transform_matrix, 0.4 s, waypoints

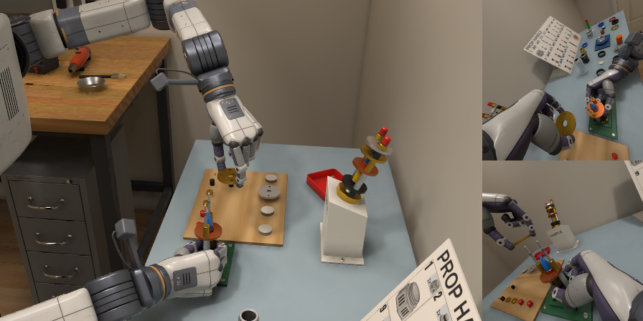R 539 -107 864, 5 93 -36, 99 -1 12, 7, tips 22 31 124, 17 63 125, 6 43 72, -10 40 64, -21 39 58. L 573 -40 985, 1 -1 -100, -63 77 -2, 29, tips 15 -16 124, 15 -76 125, 7 -45 63, -10 -42 56, -22 -42 51. Base. Camera 677 -840 1475, -9 86 -50, 99 11 1
right matrix: -0.108 0.993 0.052 0.539 0.360 -0.010 0.933 -0.107 0.927 0.119 -0.356 0.864; gripper: 0.007; thumb: 0.022 0.031 0.124; index: 0.017 0.063 0.125; middle: 0.006 0.043 0.072; ring: -0.010 0.040 0.064; little: -0.021 0.039 0.058
left matrix: -0.773 -0.634 0.015 0.573 -0.634 0.773 -0.009 -0.040 -0.005 -0.017 -1.000 0.985; gripper: 0.029; thumb: 0.015 -0.016 0.124; index: 0.015 -0.076 0.125; middle: 0.007 -0.045 0.063; ring: -0.010 -0.042 0.056; little: -0.022 -0.042 0.051
base: 0.000 0.000 0.000

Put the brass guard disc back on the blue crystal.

right matrix: -0.094 0.995 0.043 0.539 0.375 -0.005 0.927 -0.106 0.922 0.103 -0.373 0.851; gripper: 0.008; thumb: 0.015 0.030 0.124; index: 0.015 0.063 0.125
left matrix: -0.897 -0.442 0.010 0.543 -0.442 0.897 -0.015 -0.095 -0.002 -0.018 -1.000 0.990; gripper: 0.014; thumb: 0.016 -0.031 0.122; index: 0.016 -0.061 0.123; ring: -0.011 -0.042 0.056; little: -0.021 -0.041 0.052
